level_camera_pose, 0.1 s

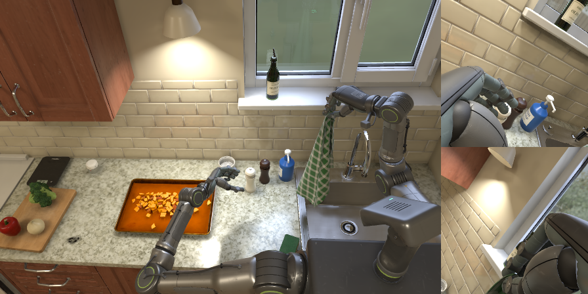R 334 788 1000, -34 85 41, -54 -53 65, 0, tips 17 45 149, 26 61 150, 4 58 150, -15 58 144, -33 60 130. L 1 1121 993, 88 44 15, 17 0 -99, 80, tips 18 -7 148, 25 -104 149, 5 -105 149, -15 -105 145, -32 -106 130. Camera 2292, -4 68 73, 100 7 0
R583697500466585541446447565000t500500500i500500500m500500500r500500500l500500500 L500780498588544515517500401080t500500500i500500500m500500500r500500500l500500500

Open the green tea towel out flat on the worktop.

Rt501513496i499491497m500497498 L500780498588544515517500401079r500499500l500499500
